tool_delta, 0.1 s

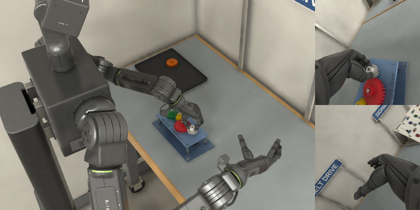R 206 891 749, 20 -1 98, 98 7 -20, 81, tips 13 -10 103, 18 89 104, 3 89 105, -11 90 102, -24 88 86. L 40 1184 1079, 0 100 -1, -99 0 15, 12, tips 12 -27 104, 20 -52 105, 5 -51 105, -8 -35 47, -18 -35 43. Base. Camera 1275, -5 70 71, 100 8 0

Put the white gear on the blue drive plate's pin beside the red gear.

R500500500500500500500 L499501508500500500488t501489497i499506498m500504498r500500500l500501501 B500500500
